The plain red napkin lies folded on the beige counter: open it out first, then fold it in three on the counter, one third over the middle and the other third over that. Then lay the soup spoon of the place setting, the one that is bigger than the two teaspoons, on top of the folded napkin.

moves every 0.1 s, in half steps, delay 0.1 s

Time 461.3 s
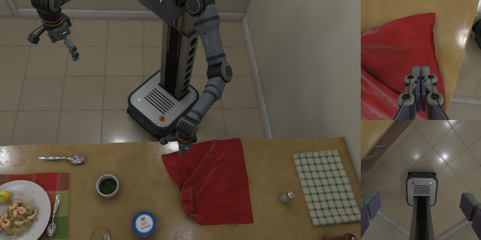C563 R414721428500600500425500566106e436692502 L525806367499600494480505598000e563761442

L446548496
L463550499
L476546501
L486530503498500500500
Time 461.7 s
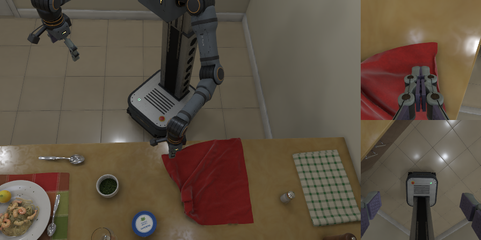C563 R414721428500600500425500566106e436692502 L515813365497599488480511597000e555767444

hold
hold
L501500504
hold
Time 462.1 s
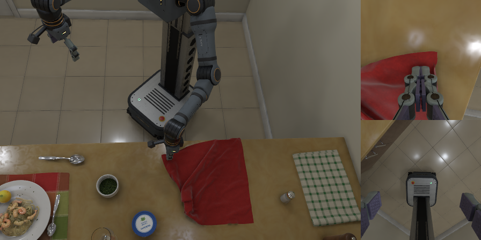C563 R414721428500600500425500566106e436692502 L514817365497599487480512597000e553768445

hold
hold
hold
L500496502
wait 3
L500500502
L501502504
hold
